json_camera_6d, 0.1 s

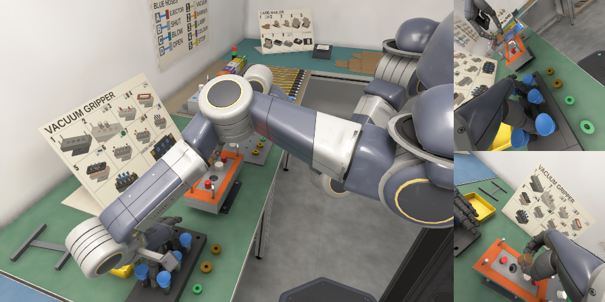R -48 8 761, -1 82 57, -96 -17 23, 18, tips 15 29 124, 24 62 125, 6 63 125, -10 42 56, -21 41 51. L -138 247 631, 4 81 59, -30 57 -76, 96, tips 17 1 125, 20 -91 126, 5 -153 102, -18 -145 97, -38 -123 85. Base. Camera 1411, 0 -82 -57
{"right": {"position": [-0.048, 0.008, 0.761], "rotation": [-0.286, 0.548, -0.786, -0.958, -0.170, 0.230], "gripper": 0.018, "thumb": [0.015, 0.029, 0.124], "index": [0.024, 0.062, 0.125], "middle": [0.006, 0.063, 0.125], "ring": [-0.010, 0.042, 0.056], "little": [-0.021, 0.041, 0.051]}, "left": {"position": [-0.138, 0.247, 0.631], "rotation": [0.955, 0.145, -0.260, -0.296, 0.575, -0.763], "gripper": 0.096, "thumb": [0.017, 0.001, 0.125], "index": [0.020, -0.091, 0.126], "middle": [0.005, -0.153, 0.102], "ring": [-0.018, -0.145, 0.097], "little": [-0.038, -0.123, 0.085]}, "base": [0.000, 0.000, 0.000]}

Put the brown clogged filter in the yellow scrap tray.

{"right": {"position": [-0.059, 0.000, 0.749], "rotation": [-0.245, 0.554, -0.796, -0.970, -0.144, 0.198], "gripper": 0.004, "thumb": [0.016, 0.043, 0.121], "index": [0.023, 0.056, 0.123], "middle": [0.006, 0.056, 0.122], "ring": [-0.010, 0.042, 0.056], "little": [-0.021, 0.041, 0.051]}, "left": {"position": [-0.138, 0.246, 0.630], "rotation": [0.955, 0.145, -0.260, -0.295, 0.574, -0.763], "gripper": 0.093, "thumb": [0.018, -0.010, 0.127], "index": [0.020, -0.080, 0.126], "middle": [0.005, -0.153, 0.102], "ring": [-0.018, -0.145, 0.098], "little": [-0.038, -0.123, 0.085]}, "base": [0.000, 0.000, 0.000]}
